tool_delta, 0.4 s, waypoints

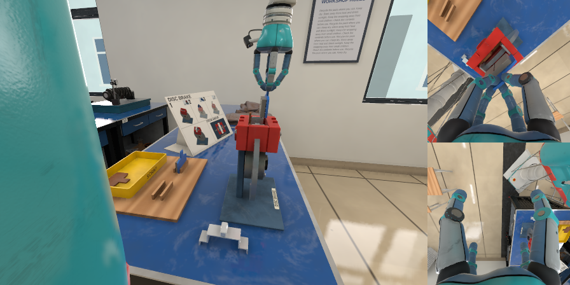R 355 -224 -107, 0 100 0, -55 0 84, 126, tips 0 -73 123, 72 0 123, 0 72 123, -72 0 123. L 135 26 464, -3 100 0, 20 0 98, 17, tips 0 16 122, 6 0 123, 0 -15 122, -6 0 123. Base. Head 57 21. Camera 1159, 0 35 94, 100 0 0

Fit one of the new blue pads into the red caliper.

R500500499500500500500 L499500530500500500486t500474482i465500467m500536470r537500463 B500500500
